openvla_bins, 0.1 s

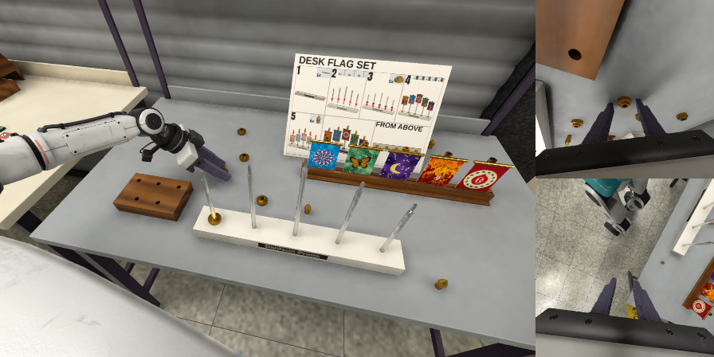R 425 164 147, 0 67 74, -8 -74 67, 38. L -135 -27 751, 53 38 76, -39 -68 62, 51. Base. Head 25 48. Camera 558, 0 -67 -74

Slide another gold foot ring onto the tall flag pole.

128 128 128 128 128 128 76 128 128 128 128 128 128 22 128 128 128 128 128
